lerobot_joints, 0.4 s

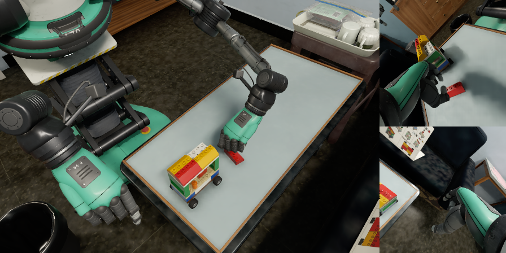R joints 85 55 -64 122 47 -76 53, 577 -141 261, 0 0 -100, 99 17 0, 53, tips 15 0 124, 15 93 125, 6 44 74, -10 40 66, -21 39 60. L joints 52 43 -35 84 86 -79 -78, 542 209 76, 0 -1 -100, 8 100 -1, 6, tips 17 -30 105, 19 -58 106, 6 -43 73, -10 -40 65, -22 -39 59. Torso joints 58. Camera 837 -145 699, -54 38 -76, 65 76 -8
{"right_j1.pos": 84.8, "right_j2.pos": 55.0, "right_j3.pos": -64.0, "right_j4.pos": 121.6, "right_j5.pos": 47.4, "right_j6.pos": -76.5, "right_j7.pos": 52.9, "right_grip.pos": 56, "right_thumb_x.pos": 15.0, "right_thumb_y.pos": 0.0, "right_thumb_z.pos": 124.2, "right_index_x.pos": 14.7, "right_index_y.pos": 93.0, "right_index_z.pos": 125.3, "right_middle_x.pos": 6.4, "right_middle_y.pos": 43.6, "right_middle_z.pos": 74.3, "right_ring_x.pos": -10.1, "right_ring_y.pos": 40.3, "right_ring_z.pos": 65.8, "right_little_x.pos": -21.2, "right_little_y.pos": 39.5, "right_little_z.pos": 59.6, "left_j1.pos": 51.5, "left_j2.pos": 42.5, "left_j3.pos": -34.6, "left_j4.pos": 84.2, "left_j5.pos": 85.5, "left_j6.pos": -79.2, "left_j7.pos": -78.2, "left_grip.pos": 6, "left_thumb_x.pos": 17.4, "left_thumb_y.pos": -30.1, "left_thumb_z.pos": 105.0, "left_index_x.pos": 18.5, "left_index_y.pos": -58.5, "left_index_z.pos": 106.0, "left_middle_x.pos": 6.4, "left_middle_y.pos": -43.4, "left_middle_z.pos": 72.6, "left_ring_x.pos": -9.8, "left_ring_y.pos": -40.1, "left_ring_z.pos": 64.9, "left_little_x.pos": -21.7, "left_little_y.pos": -39.2, "left_little_z.pos": 58.6, "t1.pos": 57.7}

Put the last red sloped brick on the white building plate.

{"right_j1.pos": 84.8, "right_j2.pos": 55.0, "right_j3.pos": -64.0, "right_j4.pos": 121.6, "right_j5.pos": 47.4, "right_j6.pos": -76.5, "right_j7.pos": 52.9, "right_grip.pos": 56, "right_thumb_x.pos": 15.1, "right_thumb_y.pos": 0.0, "right_thumb_z.pos": 124.2, "right_index_x.pos": 14.9, "right_index_y.pos": 93.9, "right_index_z.pos": 125.3, "right_middle_x.pos": 6.4, "right_middle_y.pos": 43.7, "right_middle_z.pos": 73.6, "right_ring_x.pos": -10.2, "right_ring_y.pos": 39.8, "right_ring_z.pos": 65.0, "right_little_x.pos": -21.3, "right_little_y.pos": 39.4, "right_little_z.pos": 59.3, "left_j1.pos": 50.9, "left_j2.pos": 42.1, "left_j3.pos": -34.9, "left_j4.pos": 83.2, "left_j5.pos": 85.0, "left_j6.pos": -78.1, "left_j7.pos": -79.3, "left_grip.pos": 7, "left_thumb_x.pos": 17.4, "left_thumb_y.pos": -31.5, "left_thumb_z.pos": 106.0, "left_index_x.pos": 18.3, "left_index_y.pos": -62.6, "left_index_z.pos": 107.3, "left_middle_x.pos": 6.6, "left_middle_y.pos": -43.5, "left_middle_z.pos": 74.3, "left_ring_x.pos": -9.9, "left_ring_y.pos": -40.2, "left_ring_z.pos": 66.7, "left_little_x.pos": -21.5, "left_little_y.pos": -39.5, "left_little_z.pos": 60.0, "t1.pos": 57.9}
